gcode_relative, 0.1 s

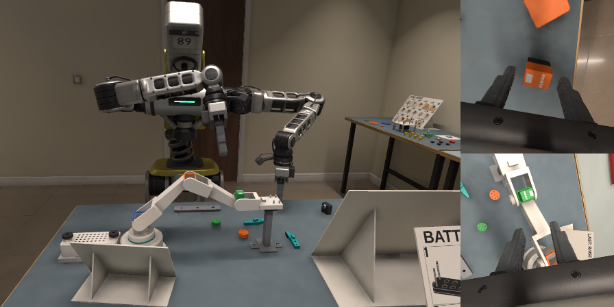R 466 103 280, 43 13 -89, 90 -9 42, 35. L 262 345 50, 0 0 -100, -96 29 0, 59. Base. Camera 1268 3 513, -95 14 -28, 14 99 4

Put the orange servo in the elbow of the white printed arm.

T2 G91 G1 X-0.3 Y0.1 Z-1.1
